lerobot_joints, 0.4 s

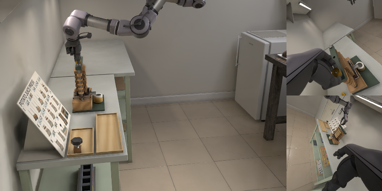R joints -16 50 129 72 -71 -40, 348 -301 329, 1 0 -100, 38 93 0, 96, tips 15 -10 124, 26 103 125, 5 104 125, -11 40 66, -27 37 59. L joints 26 29 76 61 -89 -66, 539 394 290, 0 0 -100, -46 89 0, 25, tips 17 -27 124, 22 -67 125, 5 -66 125, -12 -42 56, -27 -39 52. Torso joints 710. Base. Camera -216 1913 757, 24 -90 -37, -97 -25 -2
{"right_j1.pos": -15.7, "right_j2.pos": 50.1, "right_j3.pos": 129.1, "right_j4.pos": 71.8, "right_j5.pos": -71.0, "right_j6.pos": -40.1, "right_grip.pos": 100, "right_thumb_x.pos": 15.1, "right_thumb_y.pos": -10.0, "right_thumb_z.pos": 123.7, "right_index_x.pos": 25.7, "right_index_y.pos": 103.3, "right_index_z.pos": 125.2, "right_middle_x.pos": 5.0, "right_middle_y.pos": 103.6, "right_middle_z.pos": 125.2, "right_ring_x.pos": -11.3, "right_ring_y.pos": 40.4, "right_ring_z.pos": 65.8, "right_little_x.pos": -27.0, "right_little_y.pos": 37.5, "right_little_z.pos": 59.5, "left_j1.pos": 26.0, "left_j2.pos": 29.2, "left_j3.pos": 75.6, "left_j4.pos": 61.3, "left_j5.pos": -88.8, "left_j6.pos": -66.0, "left_grip.pos": 26, "left_thumb_x.pos": 17.3, "left_thumb_y.pos": -26.5, "left_thumb_z.pos": 124.3, "left_index_x.pos": 22.3, "left_index_y.pos": -67.4, "left_index_z.pos": 125.2, "left_middle_x.pos": 5.0, "left_middle_y.pos": -65.8, "left_middle_z.pos": 125.0, "left_ring_x.pos": -11.7, "left_ring_y.pos": -41.7, "left_ring_z.pos": 56.4, "left_little_x.pos": -27.4, "left_little_y.pos": -38.8, "left_little_z.pos": 51.9, "t1.pos": 709.5, "forward.pos": 0.0, "left.pos": 0.0, "turn_left.pos": 0.0}

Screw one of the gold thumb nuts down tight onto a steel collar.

{"right_j1.pos": -15.6, "right_j2.pos": 50.3, "right_j3.pos": 129.1, "right_j4.pos": 71.9, "right_j5.pos": -71.0, "right_j6.pos": -40.1, "right_grip.pos": 100, "right_thumb_x.pos": 15.0, "right_thumb_y.pos": -10.0, "right_thumb_z.pos": 124.0, "right_index_x.pos": 25.9, "right_index_y.pos": 103.3, "right_index_z.pos": 125.4, "right_middle_x.pos": 5.0, "right_middle_y.pos": 103.8, "right_middle_z.pos": 125.2, "right_ring_x.pos": -11.4, "right_ring_y.pos": 40.4, "right_ring_z.pos": 65.9, "right_little_x.pos": -27.1, "right_little_y.pos": 37.8, "right_little_z.pos": 59.1, "left_j1.pos": 12.4, "left_j2.pos": 26.6, "left_j3.pos": 93.7, "left_j4.pos": 37.8, "left_j5.pos": -70.4, "left_j6.pos": -17.6, "left_grip.pos": 35, "left_thumb_x.pos": 16.3, "left_thumb_y.pos": -22.3, "left_thumb_z.pos": 124.3, "left_index_x.pos": 22.3, "left_index_y.pos": -70.7, "left_index_z.pos": 125.5, "left_middle_x.pos": 5.0, "left_middle_y.pos": -71.6, "left_middle_z.pos": 124.6, "left_ring_x.pos": -11.7, "left_ring_y.pos": -40.7, "left_ring_z.pos": 61.4, "left_little_x.pos": -27.4, "left_little_y.pos": -37.8, "left_little_z.pos": 55.9, "t1.pos": 709.6, "forward.pos": 0.0, "left.pos": -0.1, "turn_left.pos": 0.0}
